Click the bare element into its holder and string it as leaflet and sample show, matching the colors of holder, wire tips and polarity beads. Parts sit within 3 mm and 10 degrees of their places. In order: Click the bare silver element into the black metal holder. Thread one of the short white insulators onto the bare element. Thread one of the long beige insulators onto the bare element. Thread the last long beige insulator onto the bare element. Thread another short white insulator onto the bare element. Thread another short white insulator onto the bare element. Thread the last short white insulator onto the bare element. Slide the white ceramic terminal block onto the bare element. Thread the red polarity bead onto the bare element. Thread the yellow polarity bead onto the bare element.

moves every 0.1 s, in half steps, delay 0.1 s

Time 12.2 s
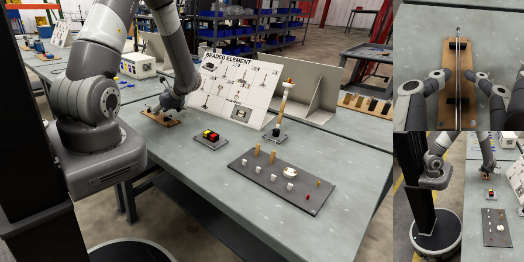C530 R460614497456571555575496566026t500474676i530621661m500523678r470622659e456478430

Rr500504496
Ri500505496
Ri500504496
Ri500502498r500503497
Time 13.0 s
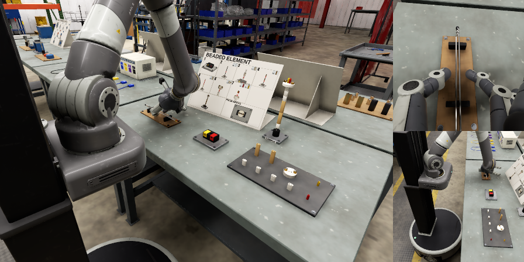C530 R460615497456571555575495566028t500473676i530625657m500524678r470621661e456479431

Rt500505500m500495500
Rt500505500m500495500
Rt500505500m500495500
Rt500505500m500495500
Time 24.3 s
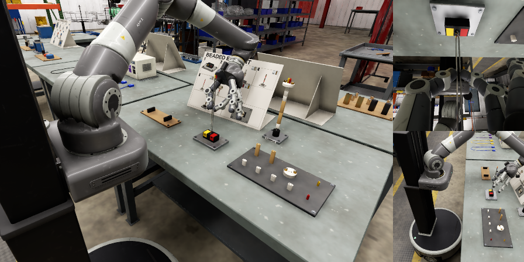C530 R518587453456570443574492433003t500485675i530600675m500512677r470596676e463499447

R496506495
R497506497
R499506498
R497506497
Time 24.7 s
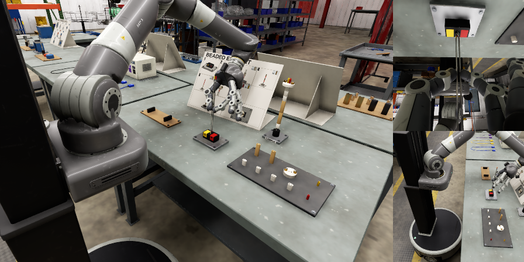C530 R518588453456570443574492433003t500485675i530600675m500512677r470596676e463500447

R497506497
R499506496
hold
hold
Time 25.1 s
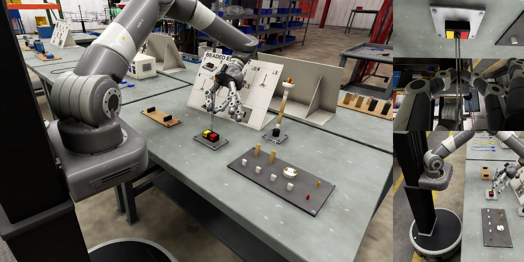C530 R518589453456570443574492433003t500485675i530600675m500512677r470596676e463500448

R496502495
hold
hold
R497500497
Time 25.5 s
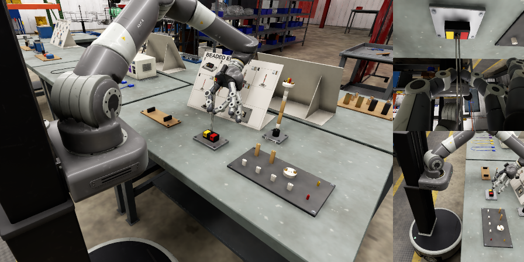C530 R518589453456570443574492433003t500485675i530600675m500512677r470596676e463500448

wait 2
R497502497
R497504497
hold
R497504497
R497506497
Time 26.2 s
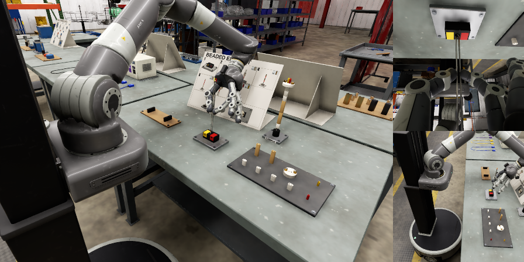C530 R518590453456570443574492433003t500485675i530600675m500512677r470596676e463501448

R496506495
R498506494
Rt500516492m500472485r500499501
hold
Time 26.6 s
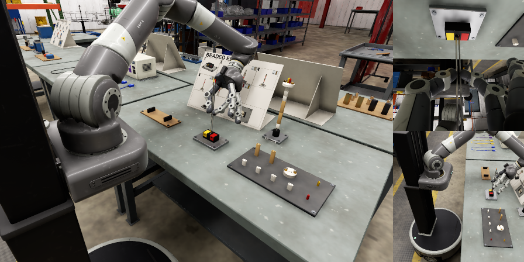C530 R518591453456570443574492433003t500485675i530600675m500512677r470596676e463501448

hold
R497504497
R499506498
hold
R499508496
hold
R499510498
hold
R497510497
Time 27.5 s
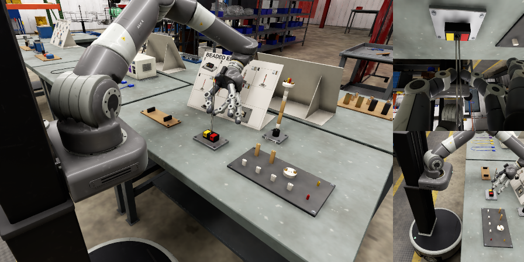C530 R518591453456570443573492433003t500485675i530600675m500512677r470595677e463501448

R497510497
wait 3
R499506496
hold
R499504496
R499502496
R499500496
R499498496
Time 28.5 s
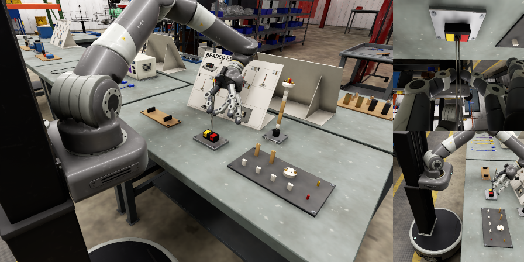C530 R518591453456570443573492433003t500485675i530600675m500512677r470595677e463501448

R497496497
R497494497
R499494496
R499494496
R497498497
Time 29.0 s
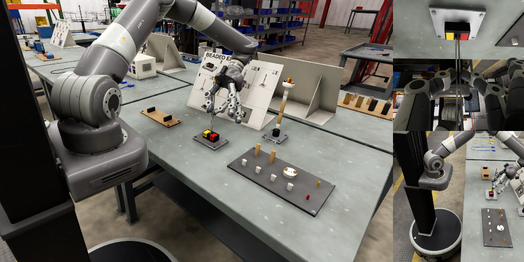C530 R518590453456570443574492433003t500485675i530600675m500512677r470595677e463500448

hold
hold
hold
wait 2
R496502495
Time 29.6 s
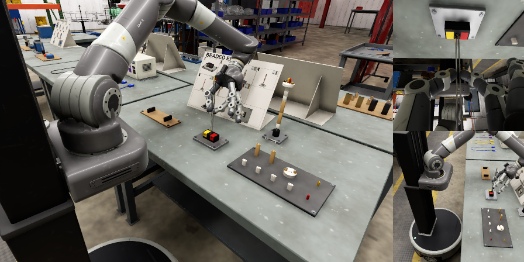C530 R518590453456570443574492433003t500485675i530600675m500512677r470595677e463500448

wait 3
R499502496
R499502496500504500500
R499502496500508500500
R499500496500510500500
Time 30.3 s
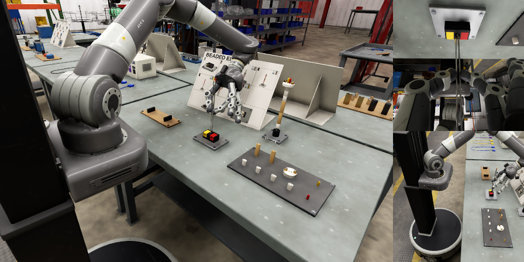C530 R518590453454570445572492431003t500485675i530600675m500512677r470595677e464501448

R498500494500514500500
R499502493500516500500
R500502494501516502500
R499502496503516500500
